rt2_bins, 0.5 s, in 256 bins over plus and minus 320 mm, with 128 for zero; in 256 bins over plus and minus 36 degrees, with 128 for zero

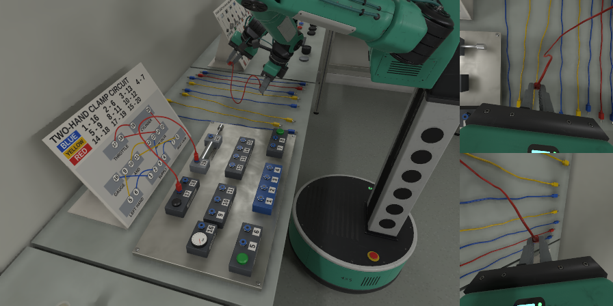R 645 -102 128, 58 -8 -81, 81 16 56, 12. L 468 71 122, 35 -5 -94, -15 -99 0, 12. Base. Camera 279 1095 684, 23 -73 -65, -96 -29 -1

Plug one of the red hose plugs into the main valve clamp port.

0 118 125 132 176 141 81 255 142 135 133 125 106 126 255 128 128 128
